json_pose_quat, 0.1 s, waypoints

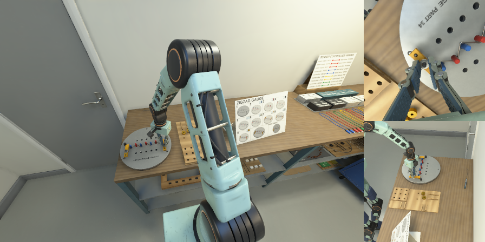R 481 136 55, 0 0 -100, 50 87 0, 18. Base. Camera 1 119 694, 71 -15 -69, -20 -98 0
{"arm": {"position": [0.481, 0.136, 0.055], "rotation": [0.002, 0.257, 0.966, 0.002], "gripper": 0.018}, "base": [0.000, 0.000, 0.000]}

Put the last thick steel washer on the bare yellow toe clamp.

{"arm": {"position": [0.481, 0.136, 0.051], "rotation": [-0.003, 0.257, 0.966, 0.002], "gripper": 0.028}}
